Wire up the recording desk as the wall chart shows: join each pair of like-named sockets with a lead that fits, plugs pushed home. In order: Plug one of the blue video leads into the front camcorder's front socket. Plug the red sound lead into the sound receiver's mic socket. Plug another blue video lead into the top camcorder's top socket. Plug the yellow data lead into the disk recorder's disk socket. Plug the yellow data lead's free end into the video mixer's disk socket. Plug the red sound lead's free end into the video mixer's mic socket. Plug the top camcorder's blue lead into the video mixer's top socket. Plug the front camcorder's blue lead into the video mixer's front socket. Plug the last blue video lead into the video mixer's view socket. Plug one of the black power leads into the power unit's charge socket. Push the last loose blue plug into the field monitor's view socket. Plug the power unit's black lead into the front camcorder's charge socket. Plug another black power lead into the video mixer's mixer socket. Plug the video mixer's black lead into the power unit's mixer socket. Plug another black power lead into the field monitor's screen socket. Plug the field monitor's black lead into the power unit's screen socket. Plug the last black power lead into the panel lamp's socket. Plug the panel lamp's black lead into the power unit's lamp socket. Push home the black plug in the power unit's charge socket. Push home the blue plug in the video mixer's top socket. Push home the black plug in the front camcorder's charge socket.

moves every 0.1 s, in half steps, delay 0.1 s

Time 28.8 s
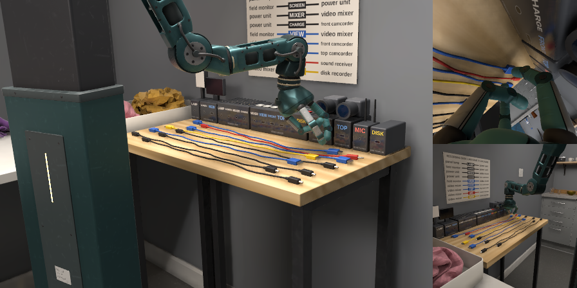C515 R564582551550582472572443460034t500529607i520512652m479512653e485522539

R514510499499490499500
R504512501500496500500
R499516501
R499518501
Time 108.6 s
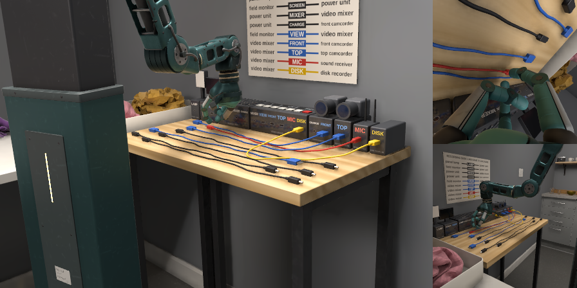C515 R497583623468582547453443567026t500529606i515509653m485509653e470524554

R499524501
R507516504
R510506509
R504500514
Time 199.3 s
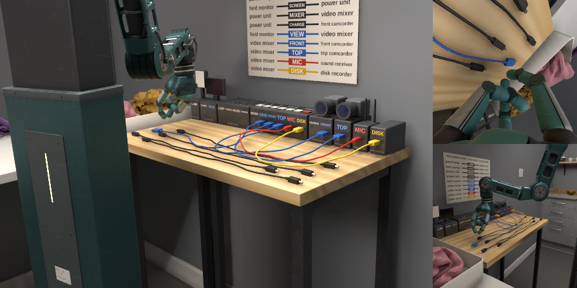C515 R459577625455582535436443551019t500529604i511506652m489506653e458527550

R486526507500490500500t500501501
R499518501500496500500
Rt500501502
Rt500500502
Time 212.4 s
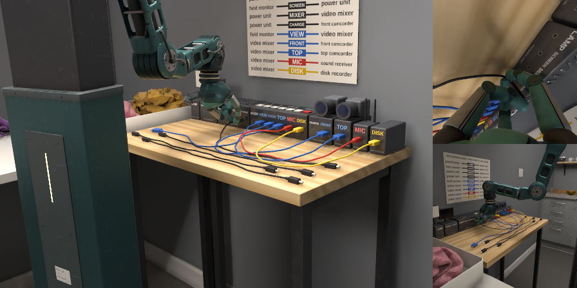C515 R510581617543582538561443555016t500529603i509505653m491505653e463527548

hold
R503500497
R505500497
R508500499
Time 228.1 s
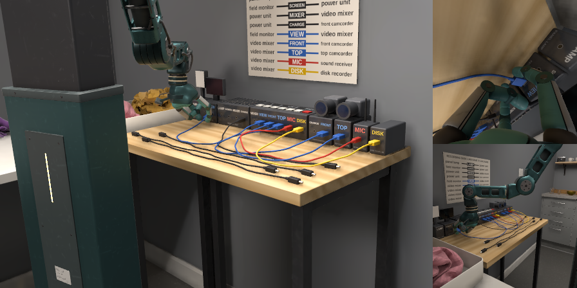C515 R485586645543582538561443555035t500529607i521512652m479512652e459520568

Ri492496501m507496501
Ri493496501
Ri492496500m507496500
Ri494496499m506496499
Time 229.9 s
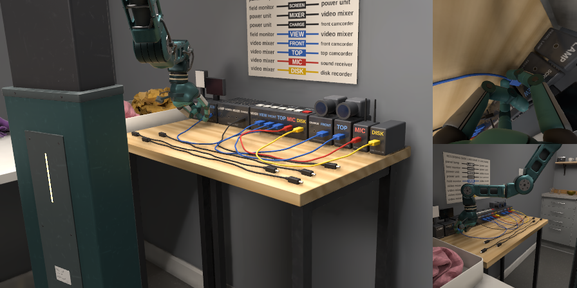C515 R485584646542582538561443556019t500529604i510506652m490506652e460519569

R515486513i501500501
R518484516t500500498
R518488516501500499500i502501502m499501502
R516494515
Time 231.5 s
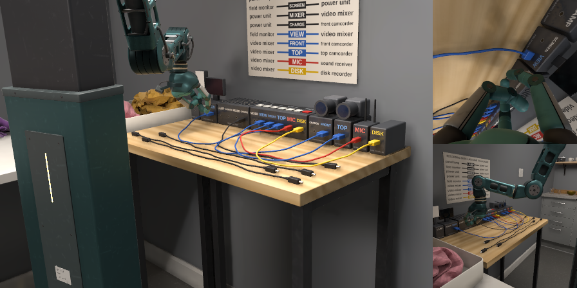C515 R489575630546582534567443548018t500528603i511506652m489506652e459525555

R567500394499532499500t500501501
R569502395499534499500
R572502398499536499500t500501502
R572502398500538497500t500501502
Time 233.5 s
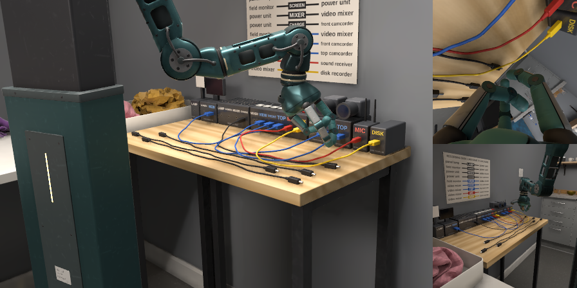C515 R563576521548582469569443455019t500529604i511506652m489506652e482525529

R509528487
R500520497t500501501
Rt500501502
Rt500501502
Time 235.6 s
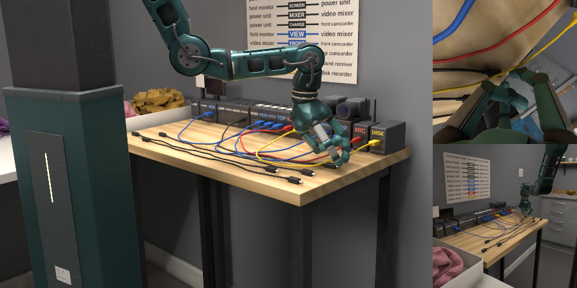C515 R566585516545582464565443450027t500530606i516509652m484509652e486523528

R485506511
R481502515
R477502517
R478500518
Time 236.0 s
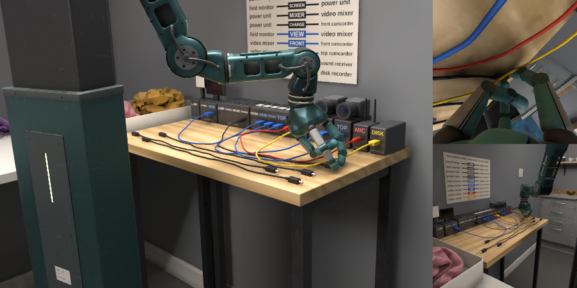C515 R564588518545582464564442450027t500530606i516509653m484509652e484524529

R481500515
R488500508
hold
R499502501
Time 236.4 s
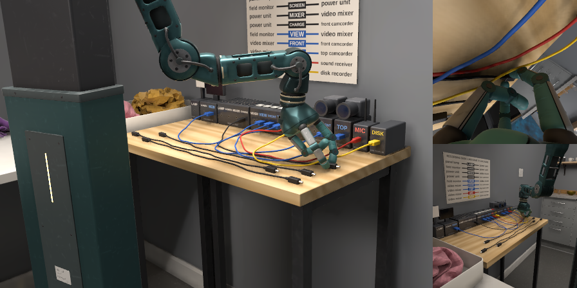C515 R560588521545582464564442450027t500530606i516509653m484509652e480525529

hold
Ri493496500m507496500
R500500500
hold
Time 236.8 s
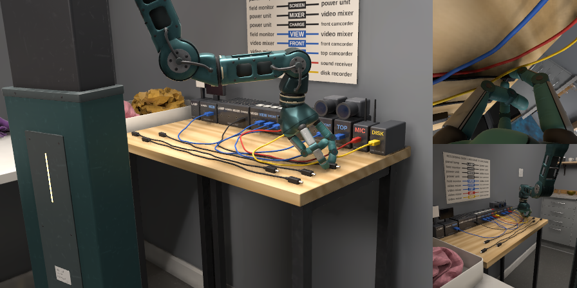C515 R560588521545582464564442450026t500530606i515509653m485509652e480525529

Rm508495499
Rm509495498
Rm510494497
Rm512493494
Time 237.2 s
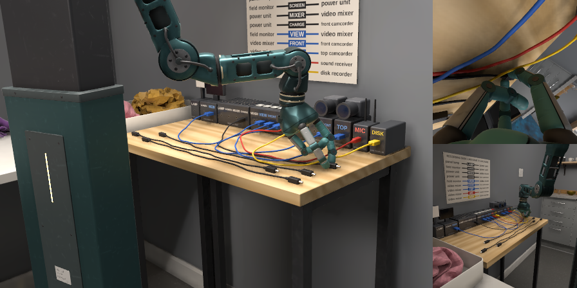C515 R560587521546581464564442450022t500530606i513508654m489507654e480525529

Rm513492492
Rm512493493
R500506503501500501500
Rt500500499m510494493
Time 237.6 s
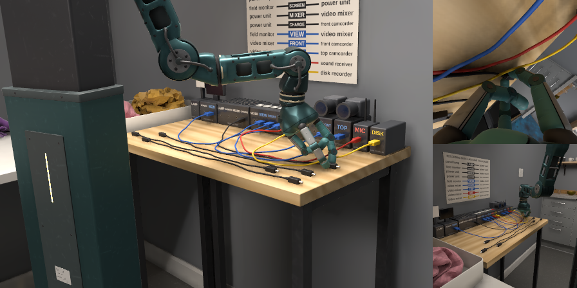C515 R560587521545581464564442450021t500530606i514508655m490506654e480525529

hold
Rt500500501m509495494
Rt500500501m509495494
R500504500
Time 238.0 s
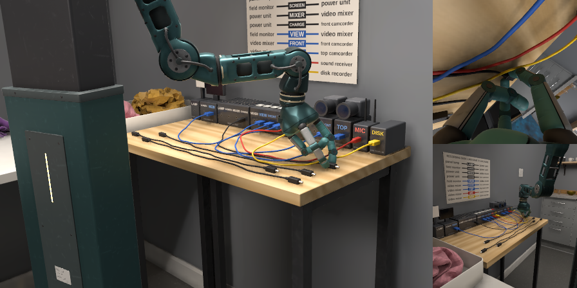C515 R560588521545582464564442450021t500530606i515509655m491505652e480525529

R495492493
R489478485t500499498
R475470468500506500500m508495496
R456472450500510500500t500499498m508495497
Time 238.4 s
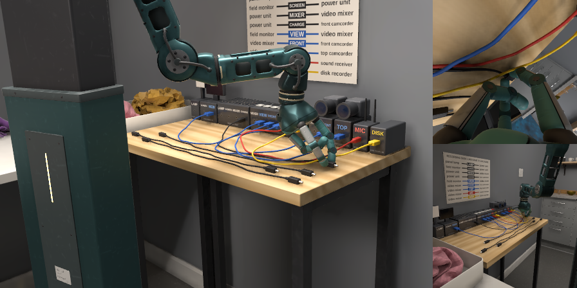C515 R559586520545582464565443450021t500530606i515509655m492505652e478526529

R441478443500512500500
R436482443500514500500
R432484447497518500500
R428482452497520500500
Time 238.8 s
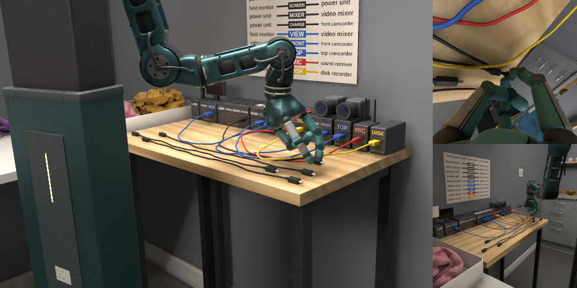C515 R550581510543582462561443445020t500529604i516509656m492505653e469528527

R422482458500520500500
R419480465500518500500
R421480475497512500500
R428482485496508499500
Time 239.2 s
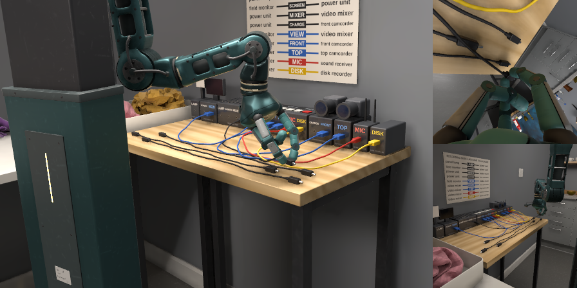C515 R531577499536582456552443436020t500528604i516509656m492504653e456530527

R443486492496506499500
R461490495
R479496497
hold
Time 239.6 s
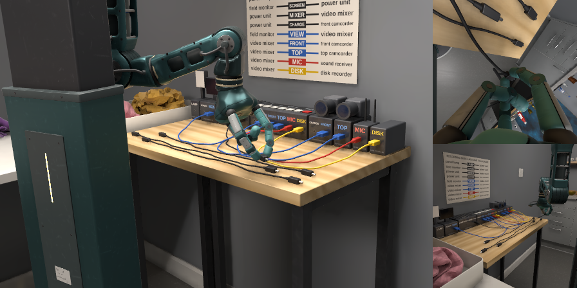C515 R520573497535581453549441436020t500529604i516509656m492504653e445529530

hold
hold
R484496497499502499500
R463494494
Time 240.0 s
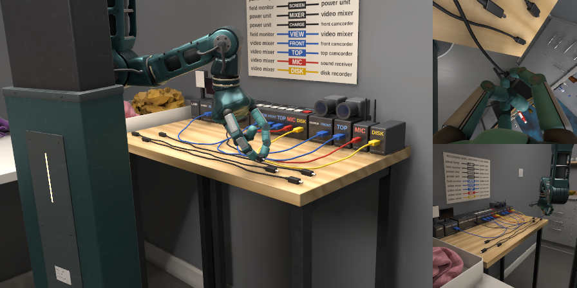C515 R518573497535581453549441436020t500529604i516509656m492504653e444529531

R440494492500506500500
R430492492501508501500
R432490496501506501500
R446492503
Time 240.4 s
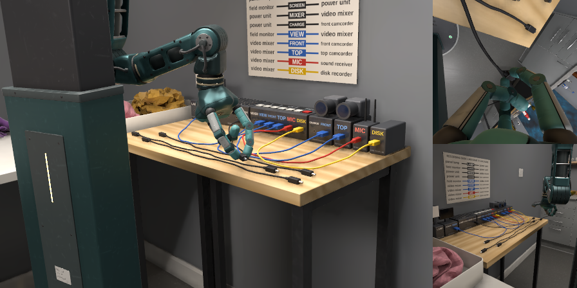C515 R507572495533581451546441434020t500529604i516509656m493504653e435528535

R481494521499498499500
R515496540496492499500
R535496557497476500500
R542500567500460500500
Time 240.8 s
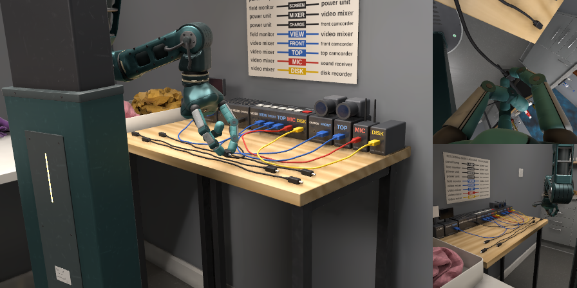C515 R501570498534580451546440434020t500529604i516509656m493504653e428526536

R545504569501450499500
R545506569501446499500
R541506566500444500500
R536504562500444500500
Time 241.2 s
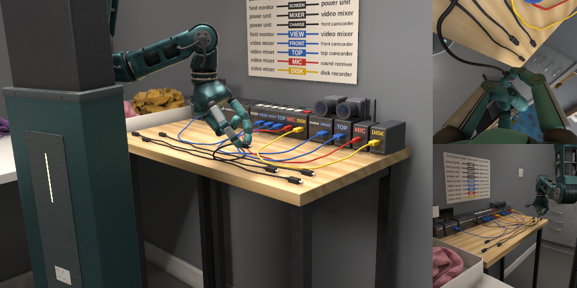C515 R510571512547580462563440451020t500529604i516509656m493504653e430527529

R536504559501442499500
R538506557501442499500
R540506554501444499500
R540506551501444499500
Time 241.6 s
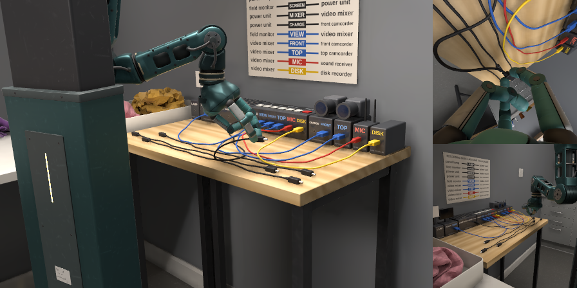C515 R520572527560579488578439485020t500529604i516509656m493504653e434528527

R541504553501444499500
R543504554500444500500
R544504555500444500500
R549506557500442503500
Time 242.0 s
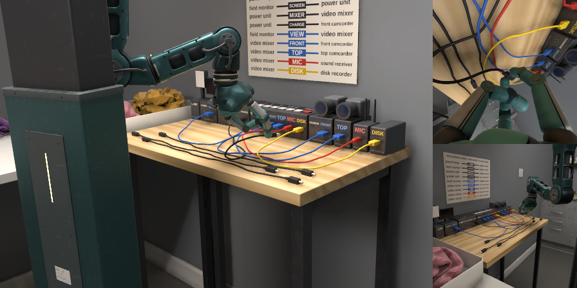C515 R527573538561579510578438513020t500529604i516509656m493504653e443529527

R556506555499444504500
R561506554499444504500
R563510553496448504500
R563514550495452506500
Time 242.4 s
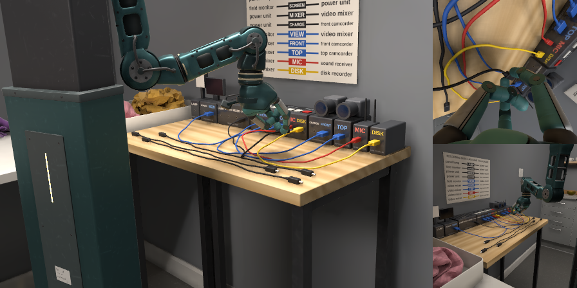C515 R540574552548580536565440548020t500529604i516509656m493504653e460529529

R558518546496458504500
R554522542499464501500
R542520534500476500500
R531514525499488499500
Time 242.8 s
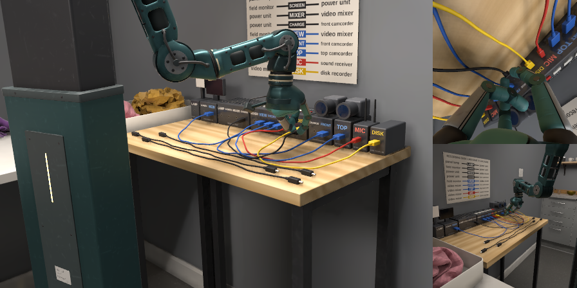C515 R552579562532583546548444567020t500529604i516509656m493504652e478526533

R519508517499496499500
R512502511
R506498505500500500500
hold
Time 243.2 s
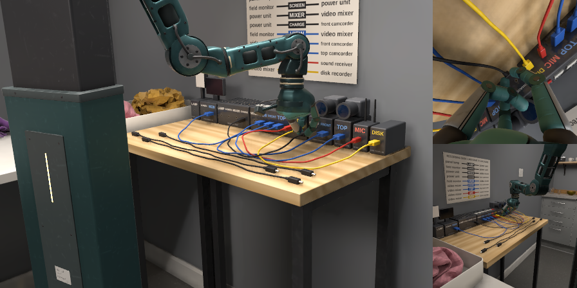C515 R557581567529583548544444570020t500528604i516509656m493504652e483524536

R500500500
hold
hold
R501498501500504500500
R503498503499506501500
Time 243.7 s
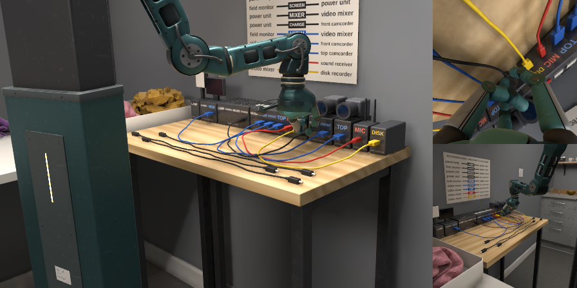C515 R557581567529583548544444570020t500529604i516509656m493504652e484523536

R503498503
R503498503500502500500
hold
hold
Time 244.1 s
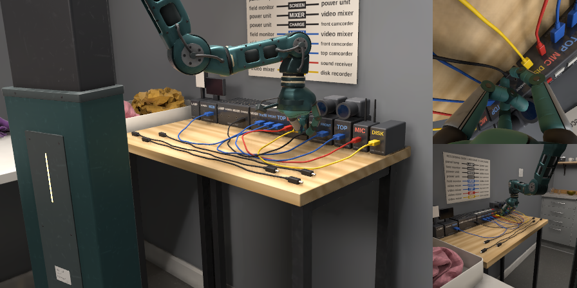C515 R558580567530583546546445569020t500529604i516509656m493504652e485523536

hold
hold
R501500501
R503500503
R506500505
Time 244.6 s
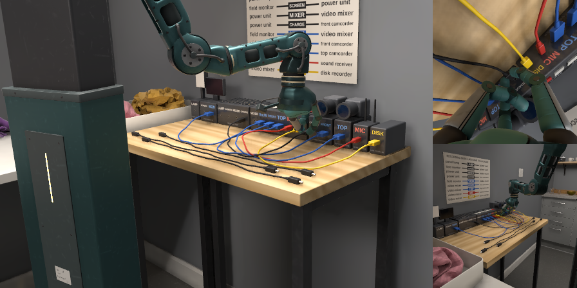C515 R558580567530583546546445569020t500529604i516509656m493504652e485523536

R506500505
R505500507
R505500507
R507502504
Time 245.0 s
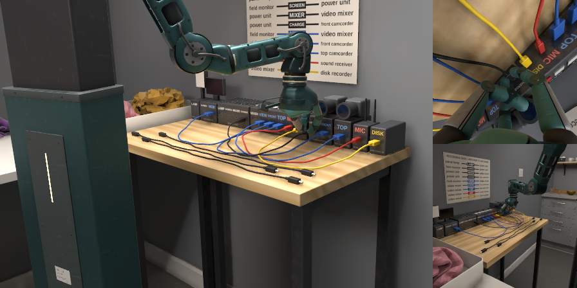C515 R559580568530583546546445569020t500529604i517510656m493504652e486522537

R507504501
R507502501
R504500504
hold
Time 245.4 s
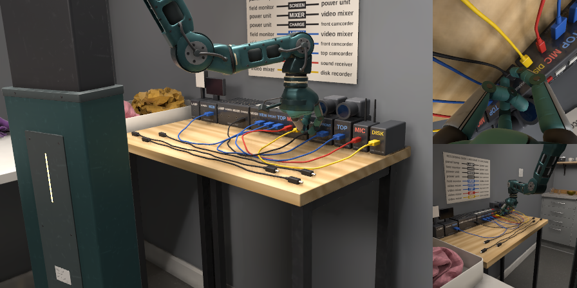C515 R560580568530583546546445569020t500529604i517510656m494503652e487522537

hold
hold
Ri503502500m493504500
Rt500501501i505503500
Rt500501502i505503500m493504500
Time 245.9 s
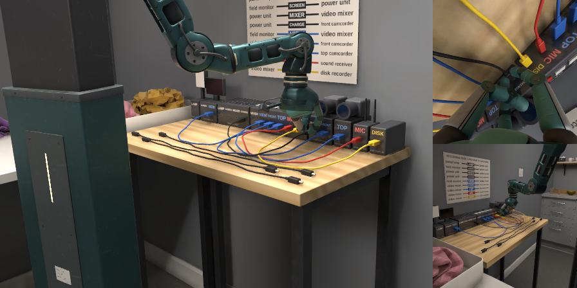C515 R560580569530583546546445569020t500529604i518510656m494503651e487522537

R500500500t500501502i503502500m494503500
Ri500500499m499501500
Rt500499498i499500498m500500501
Ri500500498
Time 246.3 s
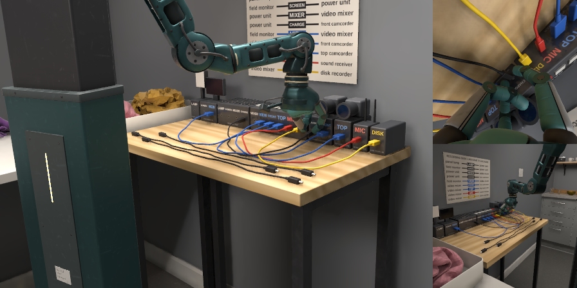C515 R560580569530583547546444569030t500530606i522513656m487508651e487522537

Ri501500498m501499501
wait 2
Rt500500501
hold
R499500499500504500500t500501502
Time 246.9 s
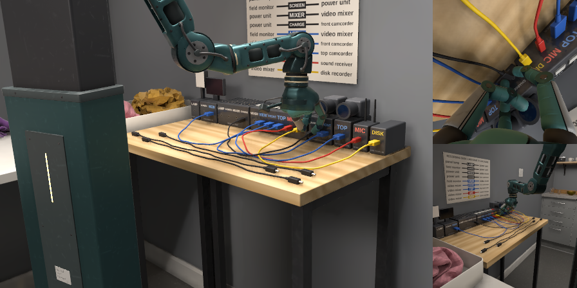C515 R560580569530583546546444569028t500529604i522512653m488507653e487522537

R487504494501518499500t500501502
R477508490501530499500
R475512489501534499500
R484514491503528497500
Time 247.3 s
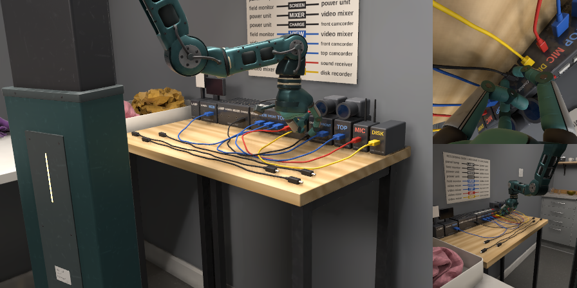C515 R557581567538583542556444561029t500530607i522513653m488507653e483524536

R491510495501516499500
hold
hold
Ri492495500m503498500
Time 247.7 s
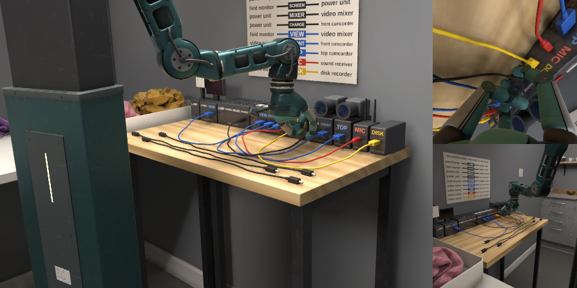C515 R556583566543582538561443555029t500530607i522513653m488507653e479525536

Ri493496501
Ri493496501
Ri492495499
hold
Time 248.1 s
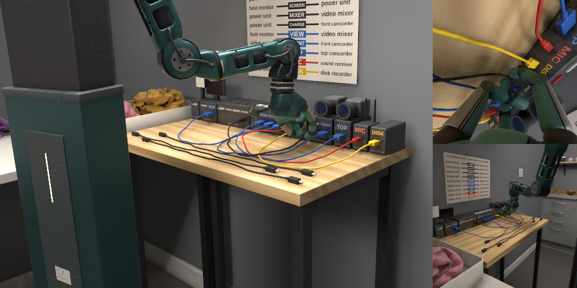C515 R556583566542582538561443555022t500530607i515509654m491505653e479525536

hold
hold
hold
Ri498499500
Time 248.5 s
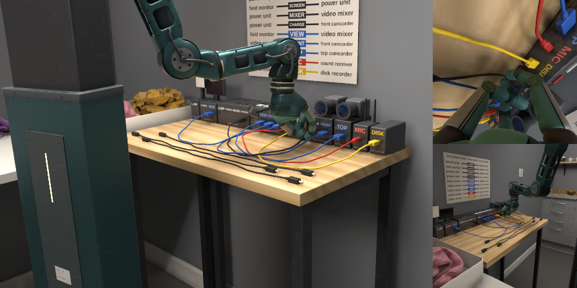C515 R556583566542582538561443555017t500530607i510506653m491505653e479525536

Rt500499497i498499499
hold
hold
R499500504m501499499
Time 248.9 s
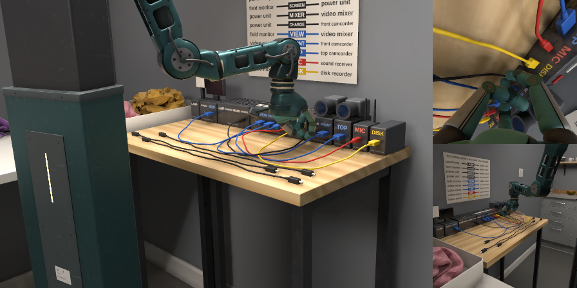C515 R556583566542582538561443555016t500529604i508505652m491505653e479525536

R499502507m502499499
R502502507t500500501
R506500505i501500500m501500500
R506496505t500501502m499500501
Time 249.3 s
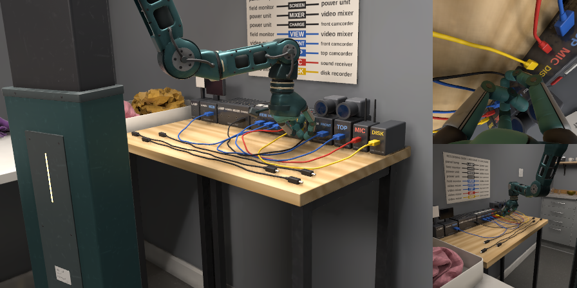C515 R556583567542582538561443555015t500529604i508505652m492505652e479525536

R507492507t500501502i501501501m498501501
R509490508i502501502m497502502
R512492511t500499498m496502502
R516492515i503502502m495503502
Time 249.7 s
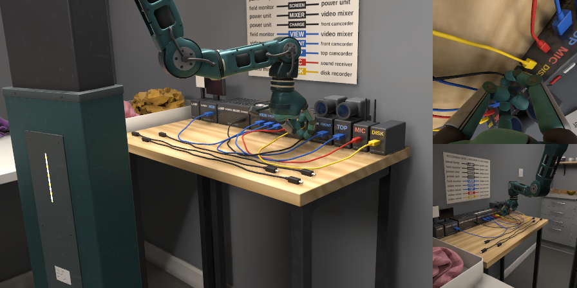C515 R556582567542583538562444555015t500530606i508505652m492504652e480525536

R521490516m494504503
R522490517i504503502m493504503
R522494517
hold
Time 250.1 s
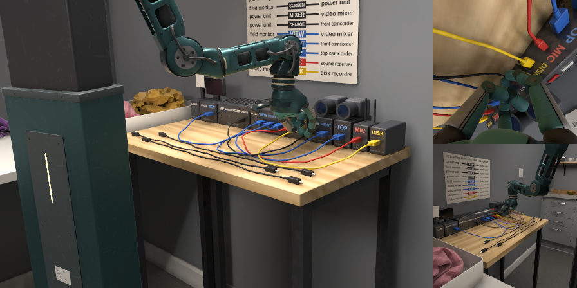C515 R556582568541583537562444555014t500529604i508505652m492505652e481524537

hold
hold
R521492516
R521488516
hold
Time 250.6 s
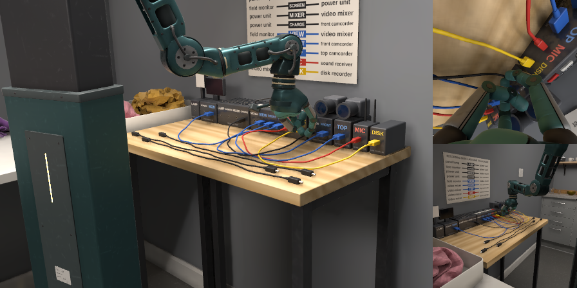C515 R557581568541583537562444555014t500528604i508505652m492505652e481524537

hold
R512500513
R511504515
R512508513
